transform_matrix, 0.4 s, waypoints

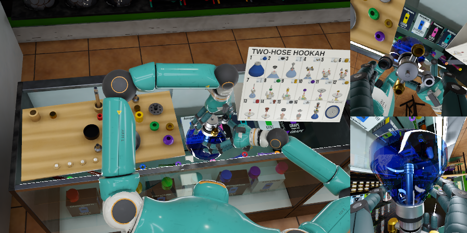R 408 33 86, 8 90 -42, -100 8 -2, 92, tips 0 -53 146, 12 63 147, -12 50 147. L 407 42 178, 0 0 -100, 68 -73 0, 126, tips 0 75 146, 12 -74 147, -12 -74 147. Base. Camera -257 95 1190, 54 6 -84, 22 -97 7
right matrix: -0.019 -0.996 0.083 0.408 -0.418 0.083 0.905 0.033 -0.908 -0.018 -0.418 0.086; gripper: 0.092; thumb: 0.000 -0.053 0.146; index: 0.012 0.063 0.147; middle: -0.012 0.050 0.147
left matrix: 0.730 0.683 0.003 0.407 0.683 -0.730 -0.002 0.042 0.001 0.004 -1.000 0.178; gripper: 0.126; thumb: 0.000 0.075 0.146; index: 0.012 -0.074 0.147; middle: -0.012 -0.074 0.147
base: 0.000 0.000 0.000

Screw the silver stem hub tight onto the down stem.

right matrix: -0.022 -0.997 0.078 0.407 -0.427 0.080 0.900 0.033 -0.904 -0.014 -0.428 0.078; gripper: 0.077; thumb: 0.000 -0.034 0.146; index: 0.012 0.049 0.150; middle: -0.012 0.035 0.147
left matrix: -0.035 0.999 0.004 0.409 0.999 0.035 0.001 0.044 0.001 0.004 -1.000 0.178; index: 0.012 -0.073 0.147
